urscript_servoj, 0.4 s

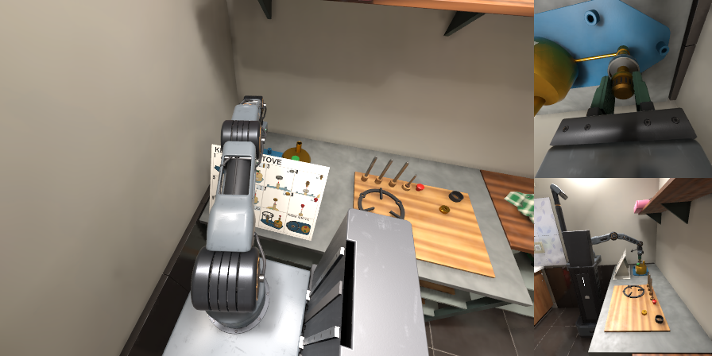R joints 77 71 45 0 64 -166, 200 -608 140, -1 0 -100, 100 -1 -1, 30. Torso joints 594. Base. Head -75 52. Camera -41 94 835, 16 -59 -79, -97 -26 0
servoj([1.3429, 1.2440, 0.7865, -0.0049, 1.1155, -2.9012])
rq_move(173)
set_torso([0.594])
set_base([0.000, 0.000, 0.0000])
set_head([-1.3076, 0.9087])

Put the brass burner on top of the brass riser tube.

servoj([1.3425, 1.2508, 0.7829, -0.0050, 1.1117, -2.7808])
rq_move(185)
set_base([0.000, 0.000, 0.0001])
set_head([-1.3062, 0.9089])
